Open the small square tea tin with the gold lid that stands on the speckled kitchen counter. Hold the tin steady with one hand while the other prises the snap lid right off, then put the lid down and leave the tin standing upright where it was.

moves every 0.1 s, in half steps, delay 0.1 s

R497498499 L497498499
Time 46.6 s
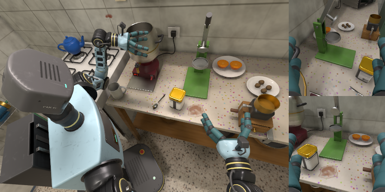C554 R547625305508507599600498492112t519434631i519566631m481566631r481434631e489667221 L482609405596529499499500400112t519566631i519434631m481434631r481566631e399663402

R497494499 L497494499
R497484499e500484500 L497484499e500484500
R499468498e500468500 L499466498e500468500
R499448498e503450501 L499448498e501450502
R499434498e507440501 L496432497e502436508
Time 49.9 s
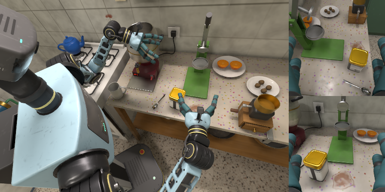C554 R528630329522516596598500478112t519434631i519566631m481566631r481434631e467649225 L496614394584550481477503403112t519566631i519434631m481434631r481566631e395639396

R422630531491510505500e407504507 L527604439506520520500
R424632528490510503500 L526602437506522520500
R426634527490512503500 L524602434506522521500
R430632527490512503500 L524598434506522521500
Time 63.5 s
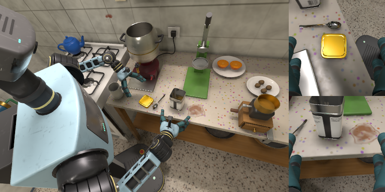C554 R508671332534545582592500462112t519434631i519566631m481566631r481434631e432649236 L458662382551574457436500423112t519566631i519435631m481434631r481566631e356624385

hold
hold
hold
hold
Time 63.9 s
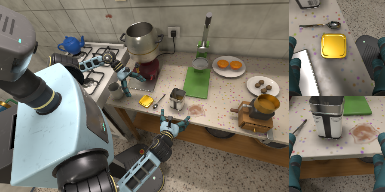C554 R508671332534545582592500462112t519434631i519566631m481566631r481434631e432649236 L458662382551574457436499423112t519566631i519435631m481434631r481566631e356624385

hold
hold
hold
hold
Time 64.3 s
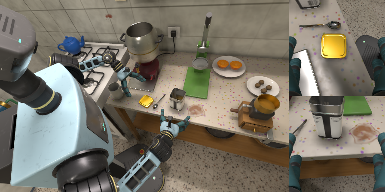C554 R508671332534545582592500462112t519434631i519566631m481566631r481434631e432649236 L458662382551574457436499423112t519566631i519435631m481434631r481566631e356624385

hold
hold
hold
hold
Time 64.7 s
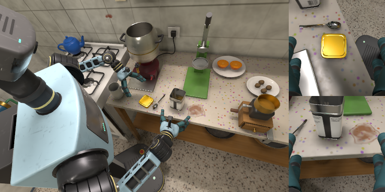C554 R508671332534545582592500462112t519434631i519566631m481566631r481434631e432649236 L458662382551574457436499423112t519566631i519435631m481434631r481566631e356624385

hold
hold
hold
hold
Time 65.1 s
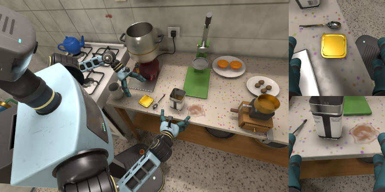C554 R508671332534545582592500462112t519434631i519566631m481566631r481434631e432649236 L458662382551574457436499423112t519566631i519435631m481434631r481566631e356624385

done
